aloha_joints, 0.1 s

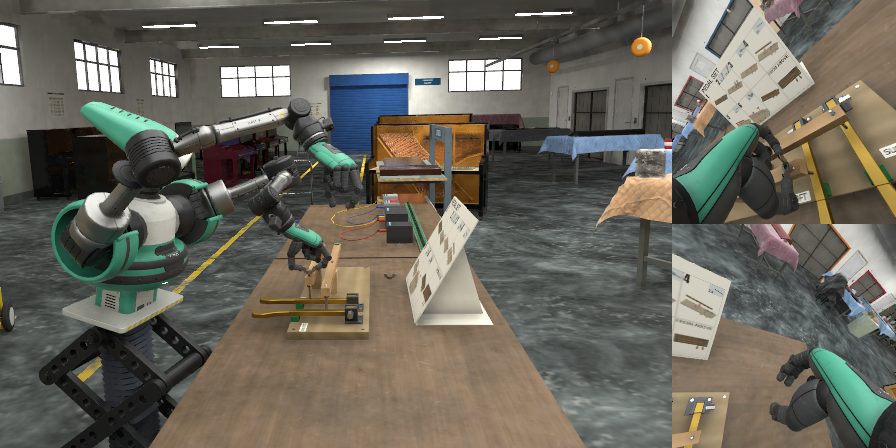R joints 145 13 -112 63 101 -82 58, 628 -63 1180, -1 0 -100, 97 -24 -1, 31, tips 15 24 125, 24 69 125, 7 70 125, -10 40 66, -22 39 60. L joints 125 32 -103 116 74 -101 103, 484 97 970, -5 15 -99, -89 -45 -2, 19, tips 16 -23 106, 18 -70 108, 7 -45 62, -10 -43 56, -22 -41 51. Torso joints 186. Base. Camera 1030 -1336 1376, -31 93 -18, 95 31 -2
[2.186, 0.556, -1.789, 2.018, 1.289, -1.760, 1.802, 0.20, 0.016, -0.023, 0.106, 0.018, -0.070, 0.108, 0.007, -0.045, 0.062, -0.010, -0.043, 0.056, -0.022, -0.041, 0.051, 2.533, 0.233, -1.956, 1.094, 1.757, -1.432, 1.015, 0.32, 0.015, 0.024, 0.125, 0.024, 0.069, 0.125, 0.007, 0.070, 0.125, -0.010, 0.040, 0.066, -0.022, 0.039, 0.060, 0.186, 0.000, 0.000, 0.000]

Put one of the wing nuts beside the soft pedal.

[2.182, 0.554, -1.791, 2.016, 1.286, -1.758, 1.804, 0.04, 0.016, -0.031, 0.103, 0.018, -0.060, 0.104, 0.007, -0.045, 0.062, -0.010, -0.043, 0.056, -0.021, -0.041, 0.051, 2.533, 0.233, -1.956, 1.094, 1.757, -1.432, 1.014, 0.32, 0.015, 0.024, 0.125, 0.024, 0.069, 0.125, 0.007, 0.070, 0.125, -0.010, 0.040, 0.065, -0.021, 0.039, 0.060, 0.186, 0.000, 0.000, 0.000]
